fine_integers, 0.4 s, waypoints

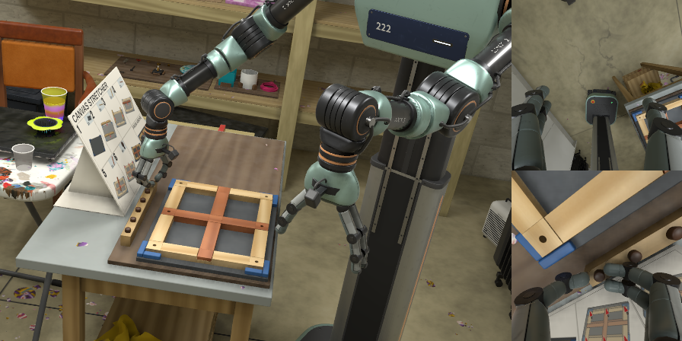R 285 -583 43, 0 1 -100, 100 -1 0, 17, tips 0 -18 129, 12 16 130, -12 17 130. L 640 93 339, 0 0 -100, 0 -100 0, 126, tips 0 75 145, 12 -74 147, -12 -74 147. Base. Camera 1446 429 891, -77 -45 -45, -56 82 13
28503,-58299,4336,-22279,-22073,-48,1710,0,-1767,12929,1152,1646,13028,-1151,1659,13032,63973,9314,33937,-31398,-10,33,12610,0,7515,14544,1151,-7408,14653,-1152,-7408,14653,0,0,0

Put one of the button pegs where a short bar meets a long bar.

28505,-58297,3986,-22292,-22091,-30,345,0,-1117,12927,1152,958,13029,-1151,849,13026,63959,9338,33945,-31394,-9,49,12610,0,7516,14543,1151,-7410,14652,-1152,-7410,14652,-6,5,-1
